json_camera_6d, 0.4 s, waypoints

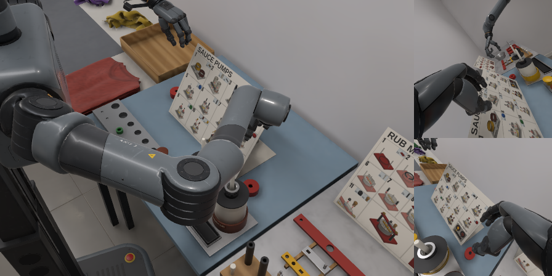R 129 -28 1127, -27 59 76, 44 -63 64, 56, tips 17 11 124, 27 83 125, 6 83 125, -13 40 67. L -95 -321 1331, 29 80 52, -71 -19 68, 34, tips 16 -21 124, 26 -72 125, 6 -72 125, -13 -40 66. Base. Camera 1967, 0 -68 -74
{"right": {"position": [0.129, -0.028, 1.127], "rotation": [-0.856, -0.510, 0.088, 0.440, -0.626, 0.644], "gripper": 0.056, "thumb": [0.017, 0.011, 0.124], "index": [0.027, 0.083, 0.125], "middle": [0.006, 0.083, 0.125], "ring": [-0.013, 0.040, 0.067]}, "left": {"position": [-0.095, -0.321, 1.331], "rotation": [-0.644, 0.566, -0.515, -0.709, -0.189, 0.680], "gripper": 0.034, "thumb": [0.016, -0.021, 0.124], "index": [0.026, -0.072, 0.125], "middle": [0.006, -0.072, 0.125], "ring": [-0.013, -0.040, 0.066]}, "base": [0.000, 0.000, 0.000]}

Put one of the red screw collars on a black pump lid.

{"right": {"position": [0.149, -0.018, 1.119], "rotation": [-0.884, -0.441, -0.153, 0.223, -0.687, 0.692], "gripper": 0.064, "thumb": [0.017, 0.006, 0.124], "index": [0.027, 0.087, 0.125], "middle": [0.006, 0.087, 0.125], "ring": [-0.013, 0.040, 0.067]}, "left": {"position": [-0.095, -0.321, 1.331], "rotation": [-0.645, 0.565, -0.515, -0.709, -0.189, 0.680], "gripper": 0.034, "thumb": [0.017, -0.021, 0.124], "index": [0.026, -0.072, 0.125], "middle": [0.006, -0.072, 0.125], "ring": [-0.013, -0.040, 0.066]}, "base": [0.000, 0.000, 0.000]}
